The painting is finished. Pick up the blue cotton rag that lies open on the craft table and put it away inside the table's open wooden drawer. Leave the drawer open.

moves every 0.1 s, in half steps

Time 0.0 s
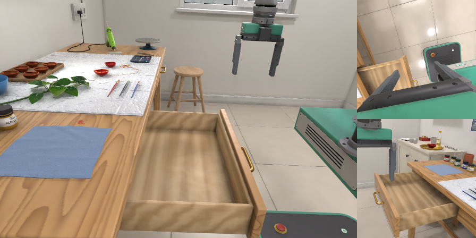C526 R561552446500600500600500501110e637452401

R500500500500500500460
R487500490502494502460
R469504478503484505460
R449506463507474507500
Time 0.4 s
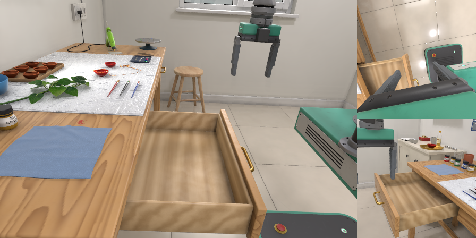C526 R557552443498600502600502508096e636452401

R434508453509468511463
R425508445511464512500
R423508443509464511500
R421508443508462513500
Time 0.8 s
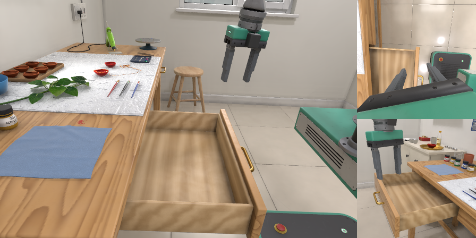C526 R543554432490599507594507532064e633453401

R423508443508462513500
R423508443510460514500
R419508441510462514500
R421508443510462514500
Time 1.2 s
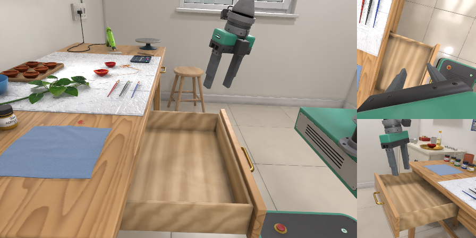C526 R527555420479597510581512557064e627454400

R421508443508462513500
R423508443508462513500
R421508441508462513500
R421508441510462514500
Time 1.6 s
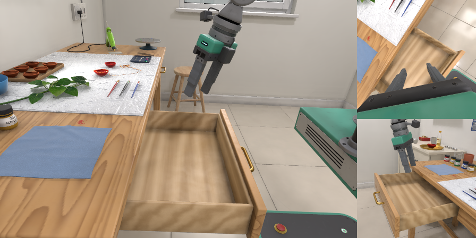C526 R512557408469595509562513577064e619456398

R421508441510462514500
R423506441510462514500
R421506441508462513500
R419506441508462513500
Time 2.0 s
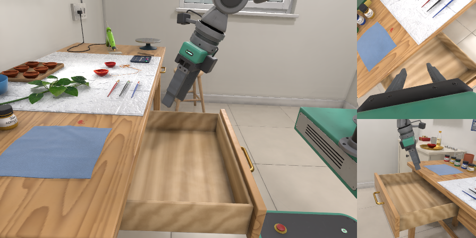C526 R496559396460591506539511591064e610460395

R421506443508462513500
R422506439510460514500
R421506441510462514500
R421508441508462513500
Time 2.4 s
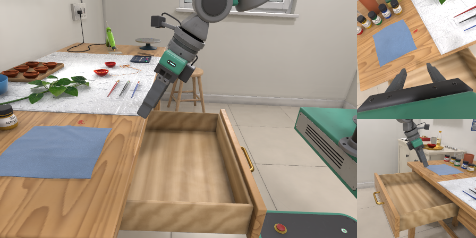C526 R481560383452587500513507599064e601465392

R421508443508462513500
R423508445508466513500
R422508449507470511500
R423514461505478509500
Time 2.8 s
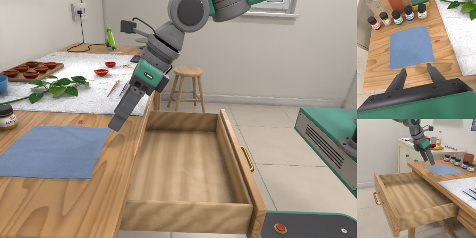C526 R465562372447584493490501599064e590473389

R421516473503486506500
R432516483501492504500
R449512491
R472506498
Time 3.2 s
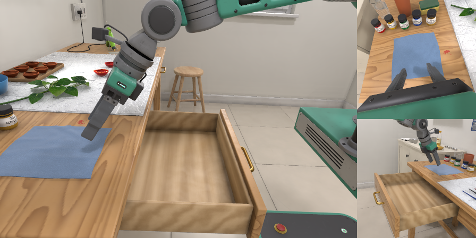C526 R453565368445583492485500599064e580484388

hold
hold
hold
hold
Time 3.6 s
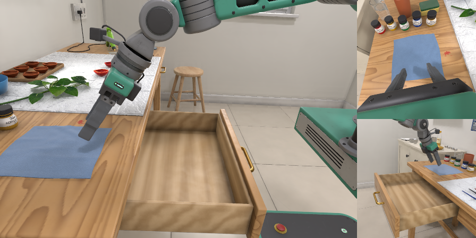C526 R453565368445583492485500599064e579486388

R474510498500500502500
R446520493499500506500
R431530491499500506500
R433526489499500506500
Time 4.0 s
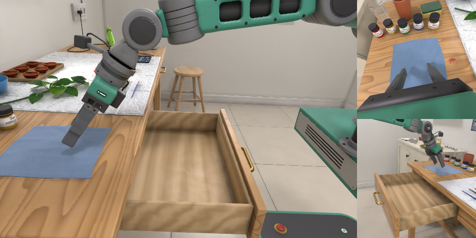C526 R443569367443582491485500599064e573495387

R441522492499500506500
R450526493499500506500
R470526496
R486526498
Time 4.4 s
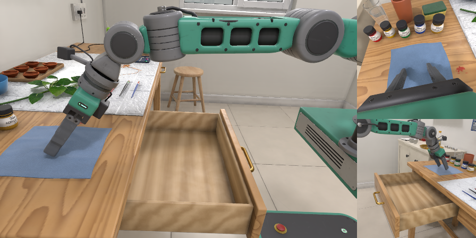C526 R435574365441580491485500599064e567513386

R494514499
hold
hold
hold
R502506500500500500490
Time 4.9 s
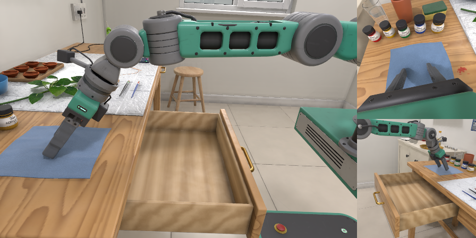C526 R434575365440580491485500599064e566515385

R504506501500500500490
R504506501500500500490
hold
hold
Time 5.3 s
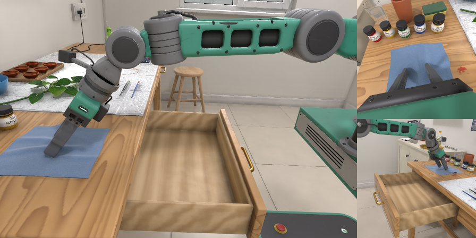C526 R434575365440579491485500599054e567513386

R502508500500500498490
R502508500500500498490
R502508500500500498490
R502506500500500498490
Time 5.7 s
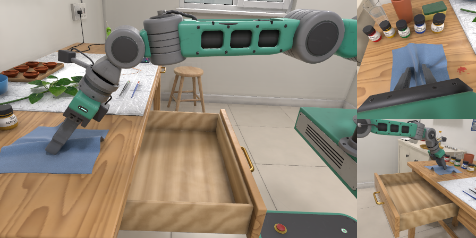C526 R434575365440580491485500599034e567513386

R502506500500500498490
R502506500500500500490
R502506500500500500490
R502508500500500498490
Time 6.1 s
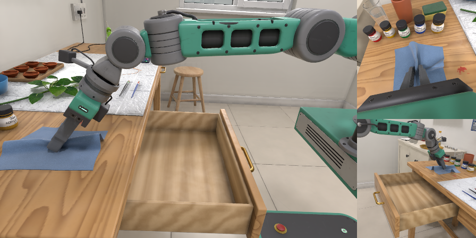C526 R434575365440579491485500599015e567513386

R502508500500500498492
R502506500500500498493
R506504501
R516488502500500498495
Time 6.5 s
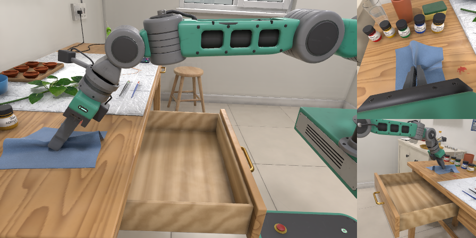C526 R435575365440580491485500599004e567513385

R531468506
R549436509501500496500
R567416513501500494500
R577412514501500494500
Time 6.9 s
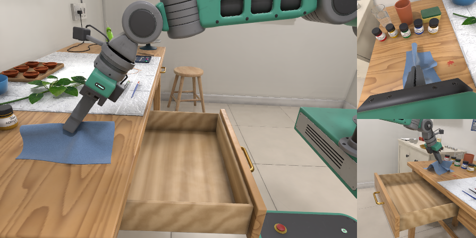C526 R445562367442581491485500599002e574494387

R585418516501500492500
R595430517501502490500
R602442520502502488500
R610456521502502488500
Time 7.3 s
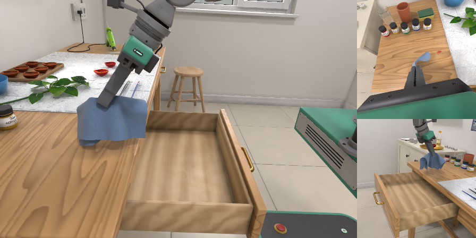C526 R464549371445583492486500599002e589474389

R614466522502500488500
R618476522502500488500
R616482522502502488500
R618486522502502488500
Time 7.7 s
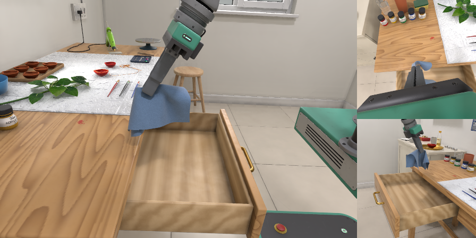C526 R487545376451587494487500599002e607461392

R616484522502502488500
R604488520502500488500
R583490515501500490500
R547496508
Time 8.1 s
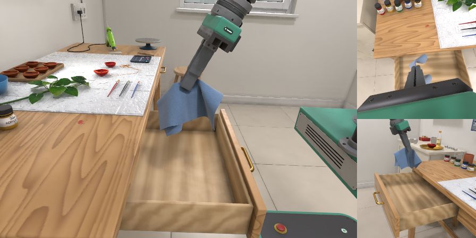C526 R506542380455589494487500599002e623455395

R520498505
hold
R500498500
hold
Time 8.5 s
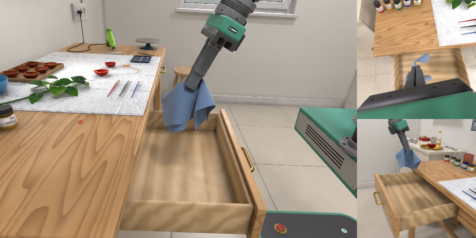C526 R507542380456590495487500599002e625455395

R500500500
R500524500500500498500
R500554500499500494500
R500586500499500492500
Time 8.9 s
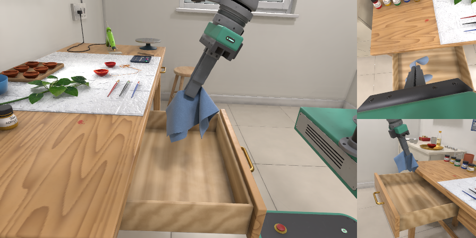C526 R507549380459591494487500599002e623455395

R498604500501500490500
R499614506501502490500
R498614514501504490500
R498606530501506490500
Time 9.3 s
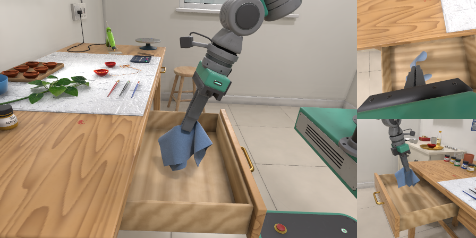C526 R507572382466594496489500599002e612461394

R496594544501510492500
R496580562501512494500
R494568574501516494500
R493558580501516494500
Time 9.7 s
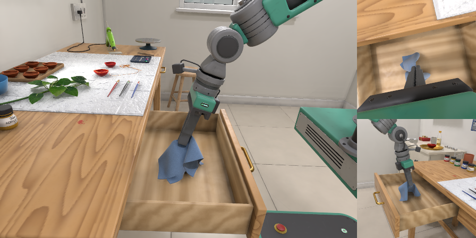C526 R505587395471596499498500600002e601467396

R491556582501518494500
R494548574501516496500
R494540562500514498500
R497524540
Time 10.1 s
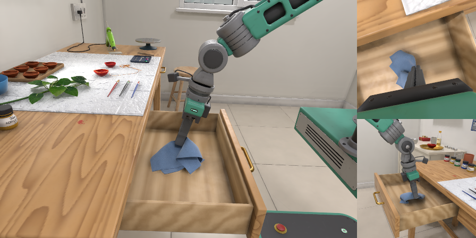C526 R503597408474597502508500600002e594473401

hold
R500500502
hold
hold
hold
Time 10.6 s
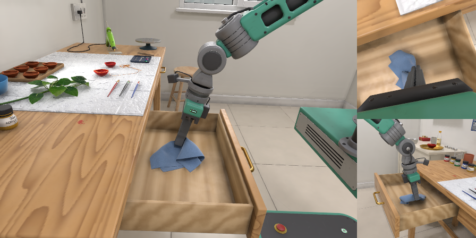C526 R503598409474596502508500600002e594474402

R500498500500500498540
R500496500500500498540
R500496500500502500540
R500498500500502502540
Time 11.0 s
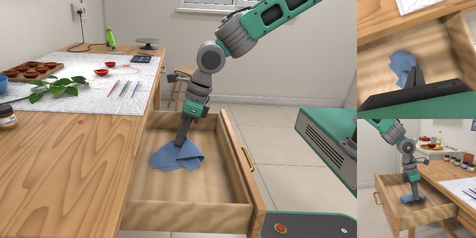C526 R503597409474597502508500600002e594474402

R500500500500500500540
R500498500500500500540
R502484500500500500540
R502466500500500500540
